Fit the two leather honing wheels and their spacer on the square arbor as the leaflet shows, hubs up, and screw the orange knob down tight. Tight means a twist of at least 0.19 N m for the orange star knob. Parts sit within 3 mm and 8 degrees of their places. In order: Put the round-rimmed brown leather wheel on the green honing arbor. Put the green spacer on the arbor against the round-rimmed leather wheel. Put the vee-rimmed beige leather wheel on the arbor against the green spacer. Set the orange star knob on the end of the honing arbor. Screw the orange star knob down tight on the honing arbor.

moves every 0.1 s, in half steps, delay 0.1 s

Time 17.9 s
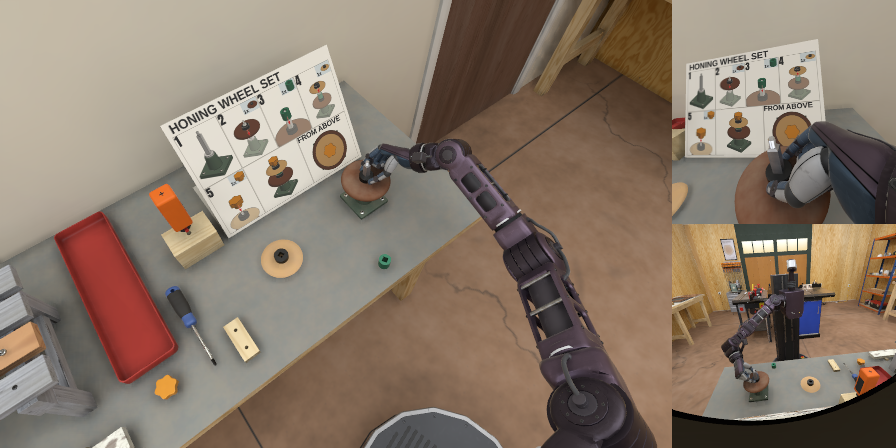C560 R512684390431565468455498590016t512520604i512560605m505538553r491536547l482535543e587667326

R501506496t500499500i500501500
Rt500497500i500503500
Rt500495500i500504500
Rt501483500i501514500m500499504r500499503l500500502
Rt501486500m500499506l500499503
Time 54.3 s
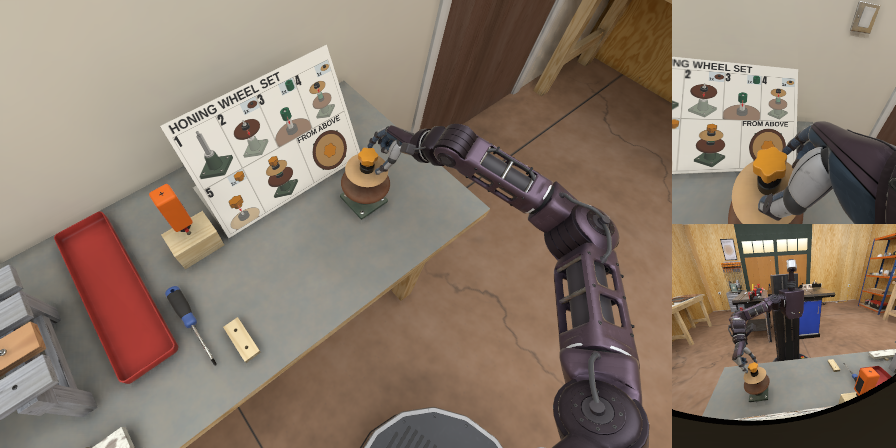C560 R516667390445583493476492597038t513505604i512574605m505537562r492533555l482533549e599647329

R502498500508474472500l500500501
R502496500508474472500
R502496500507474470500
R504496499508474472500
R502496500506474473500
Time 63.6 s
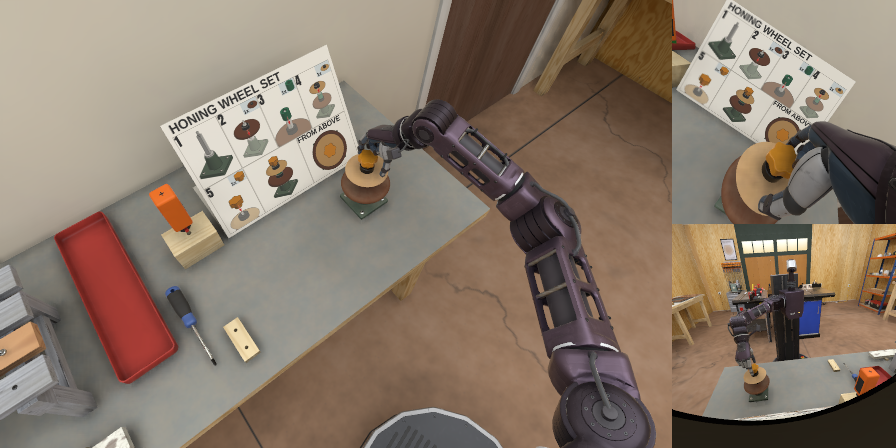C560 R514669388485598488440500580041t513504604i512579605m505537562r492533555l482533550e583645332

Ri501496501
R500498498
R500498498
hold
hold
R500498500493490507500
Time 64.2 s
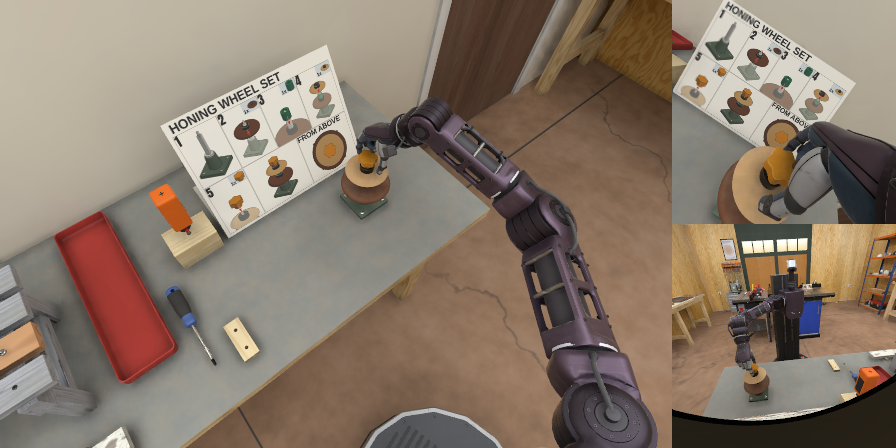C560 R512669389485598489440500580038t513504604i513574605m505537562r492533555l482533550e581644332

R501496504484482515500
R499494506481476519500
R499494506481476519500
R499496504481476519500
R501496504483478519500
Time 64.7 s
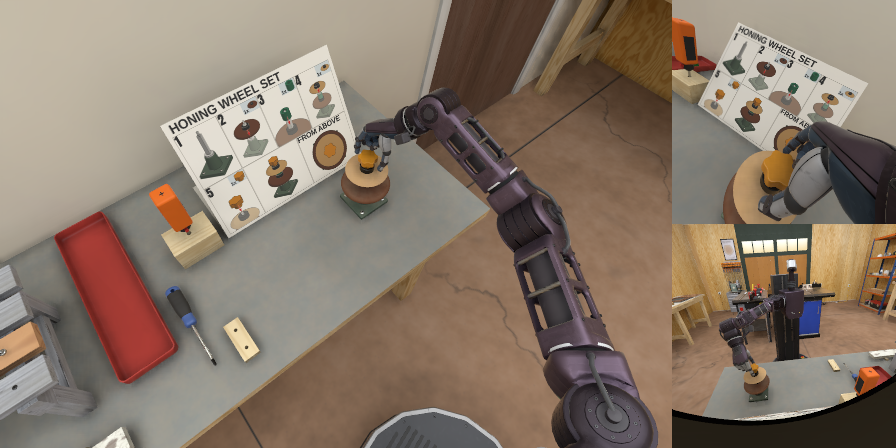C560 R512669390477594474429502570038t513504604i513574605m505537562r492533555l482533550e576644333

R500496500485478517500t500506500i500494500
R501498494489484510500t500502500i500498500
Rt500508500i500492500m500500499
Rt500499500i500501500m500500501
R504498497500500500500m500500501
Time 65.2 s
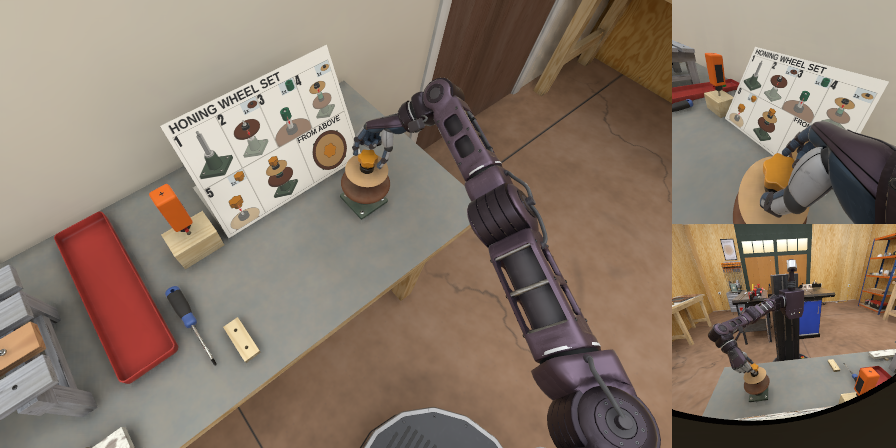C560 R511668390471587459419500558032t513509604i513570605m505537562r492533555l482533550e561635332

hold
hold
R499498496t500506500i500495500m500500499
Rt500506500i500495500e504504501
Ri500495500e506506501
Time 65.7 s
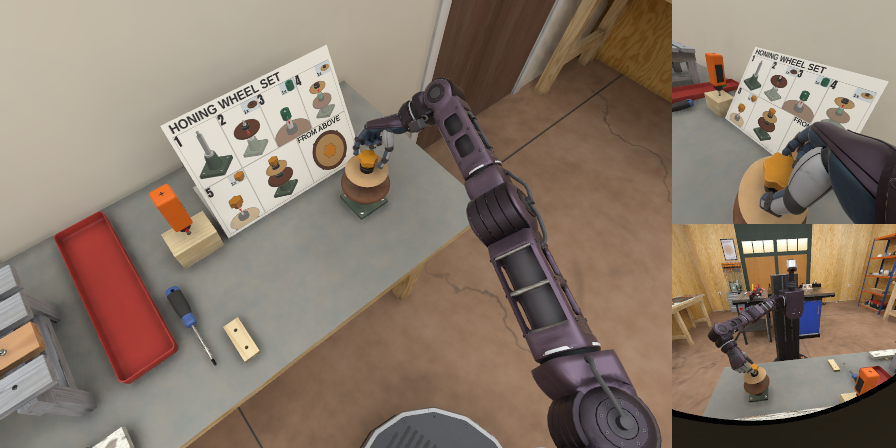C560 R512668390471587459419500558033t513508604i513570605m505537563r492533555l482533550e561634331

Rt500504500i500495500e509508503
Rt500504500i500495500e509508503
Ri500500499e509508503
Rt500501500i500498500e509508503
Rt501512498i502486498m500500499r500501499l500500499e509508503
Rt502524494i503474493m500500497r500500498l500500498e509508503
Rt503531489i504467488r500500497l501500498e509508503
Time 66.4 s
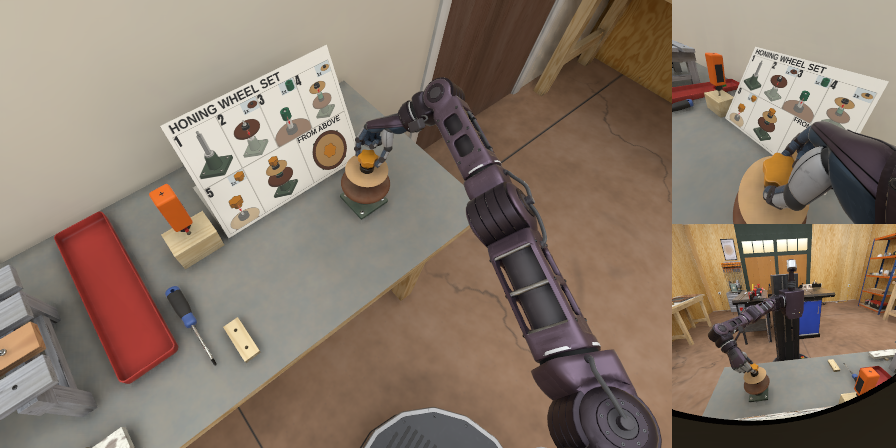C560 R512668390471587459419500558022t513515604i513564605m505537561r492534554l482533549e561634331

Rm500500497l501501498e509508503
Rt503532489i504468488m500500497r500500498l501501498e509508503
Ri502467487r500500498e509508503
Rm500500497r500500498l500500498e509508503
Re509508503
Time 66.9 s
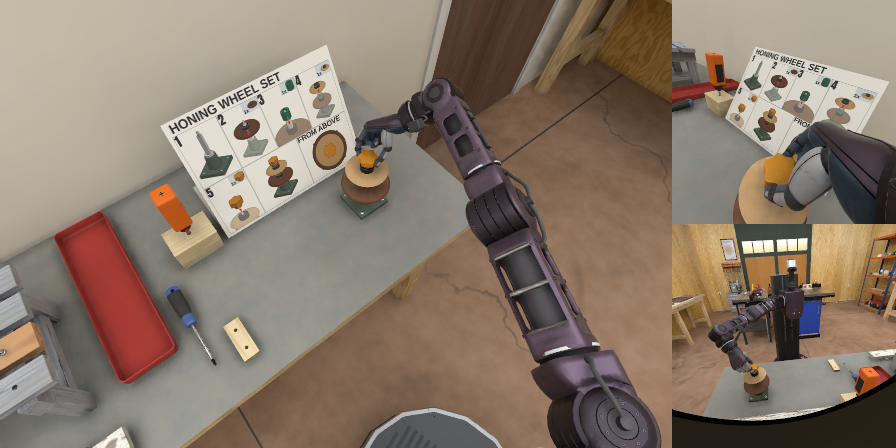C560 R511668390471587459419500558021t512516604i511563605m505537556r492534551l482534546e560634331

R502498498500502500500i506468488m500500498r500500498l500500498e508508501
R502498502500512500500m500500498r500501498
R504498497500520500500
R505498495500526500500
R505498495500532500500m500501499r500501499l500501499e577530501
R505496495500538500500
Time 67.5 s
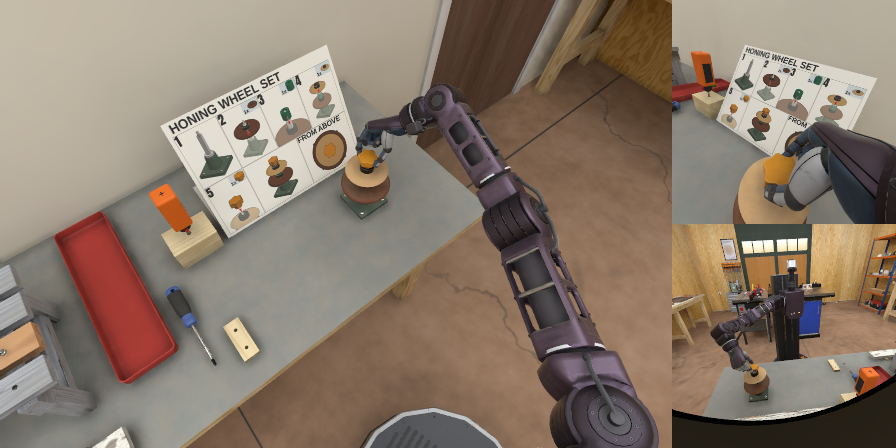C560 R511668390467587463426501567021t512516604i512562605m505537554r492534548l482534544e572643333

R507498495500540500500
R507498495500542502500
R507498495500542502500
R507498495500540500500t507532489r500501499
R506498497500532500500
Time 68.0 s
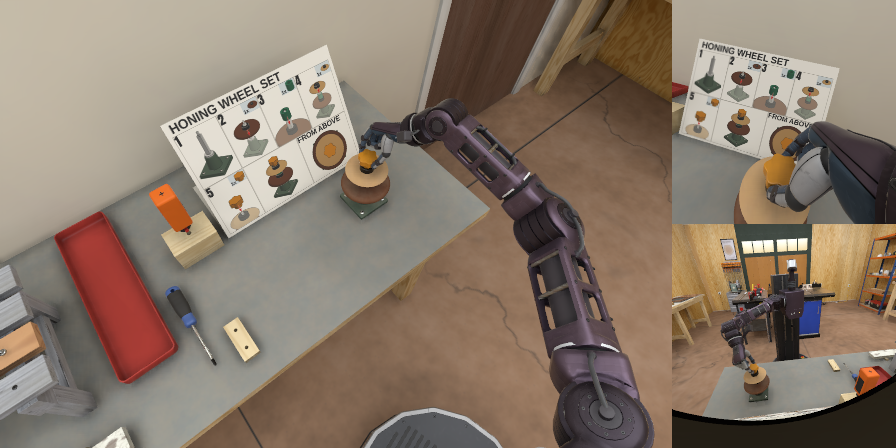C560 R511668390457587475451500587021t509517604i512563605m505538553r492535547l482535543e586646332

R506498497500524500500
R506498497500518500500
R506498497500516500500
R508498497502516500500t510531489
R508498497502516500500
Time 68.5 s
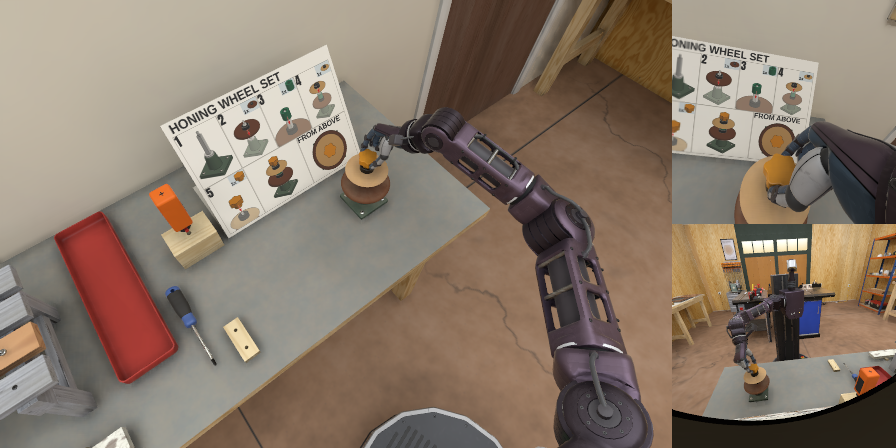C560 R511668389453587483468501595021t508517604i512564605m505538553r492536547l482535543e590646331

R501498496500500500500
hold
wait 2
Rt511530490
R501498496500500500500
hold
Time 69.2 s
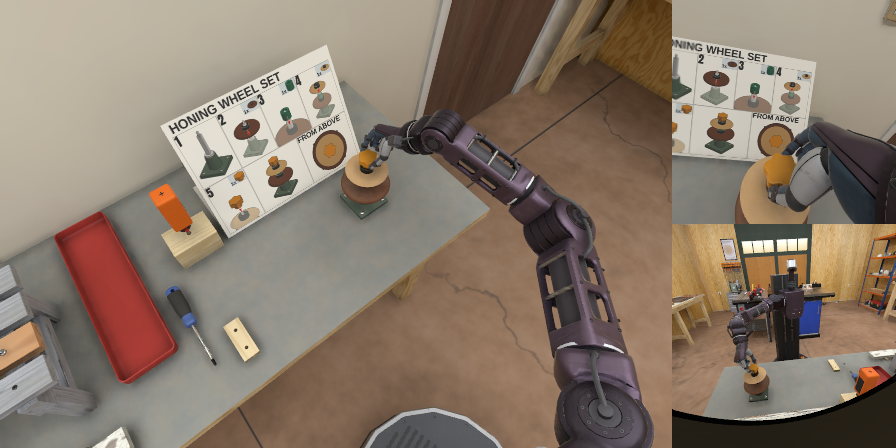C560 R511668389453587484470501595021t509518604i513564606m505538553r492536547l482535543e590646331

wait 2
Rt512530489
Rt506516496i501482496
Rt499500500i500499500
Rt500498500i500502500
R500498498t500496500i500503500
Rt502488500i500508500m500499502r500500501l500500501
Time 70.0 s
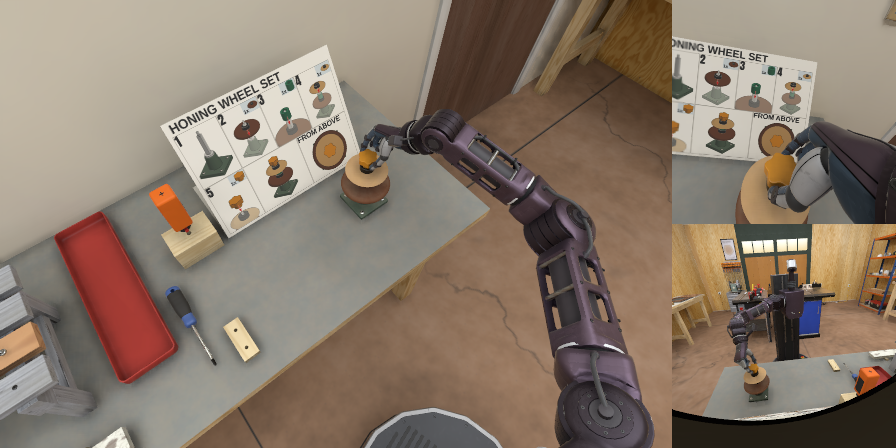C560 R511668389453587484469501595023t508516604i513567606m505538553r492536547l482535543e590646331

Rt503488500i500511499m500499506r500498505l500499503
Rt503492501i500505500m500498506r500499504
Rm500500505r500498504l500498504
R504488499500502502500i500497500m500500504r500499504l500500503
R510472500499502506500
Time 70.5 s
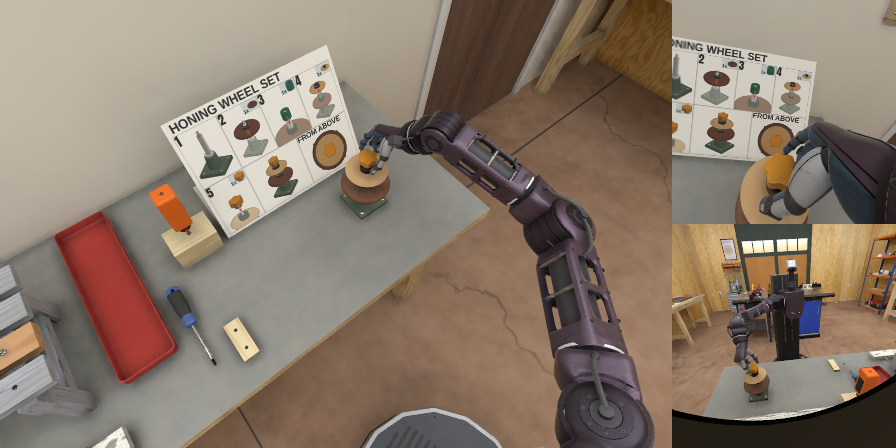C560 R511668389453587484470501595039t512504604i513576606m505536559r492534551l482534546e590646331

R525454506498502512500t501501500m500500502r500500503l501500502
R547444512495500519500l501499502
R568444519494500525500
R581454523492500528500
R576468520494500523500
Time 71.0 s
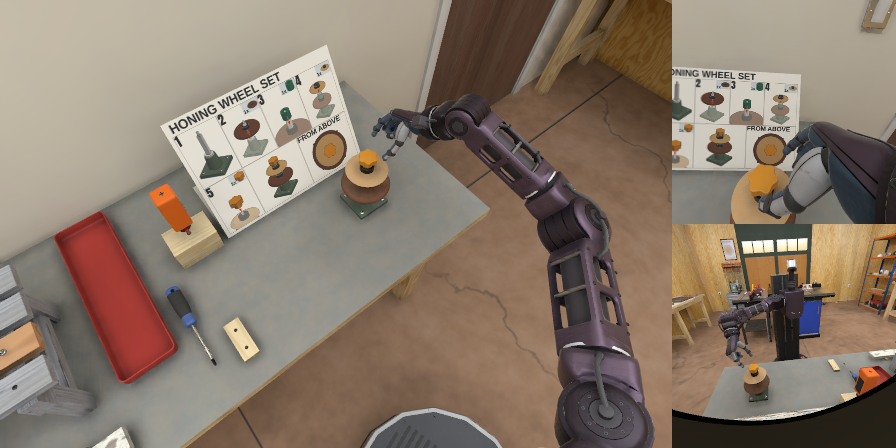C560 R520657392442580482470500596037t513505605i513573605m505536562r492533555l482533550e596643330

R557482515495500517500
R534492509497500509500
hold
R502498500
R500498498500500500500
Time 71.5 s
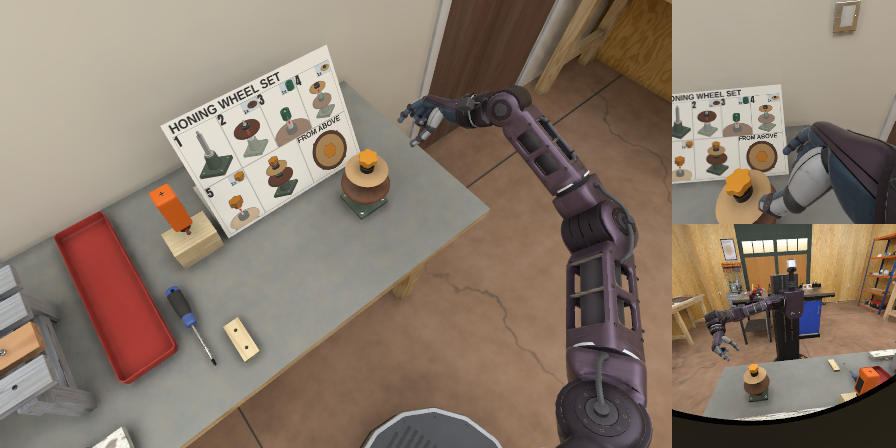C560 R532653396432571479470500596037t513505605i513573605m505536562r492533555l482533550e603642328

hold
hold
hold
hold
hold
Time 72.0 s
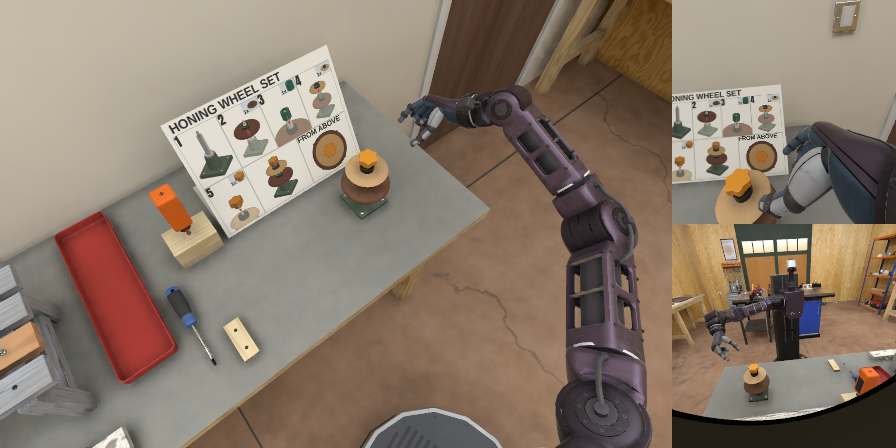C560 R532653396432571479470500596037t513505605i513573605m505536562r492533555l482533550e603642328

hold
hold
hold
hold
hold
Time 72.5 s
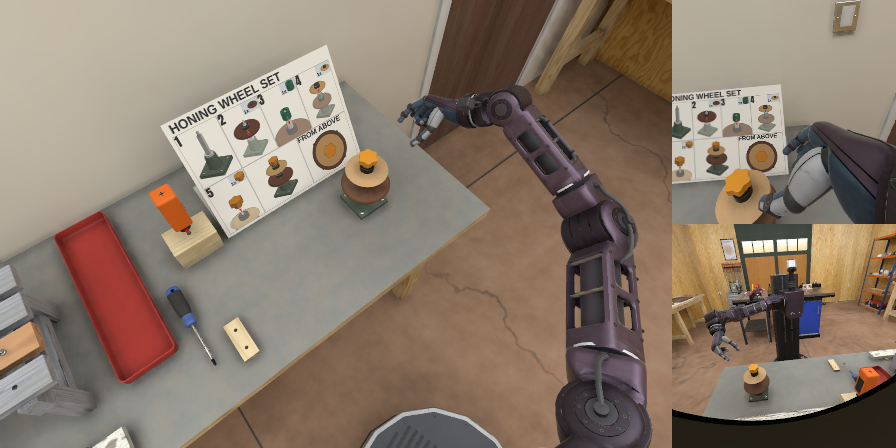C560 R532653396432571479470500596037t513505605i513573605m505536562r492533555l482533550e603642328

done
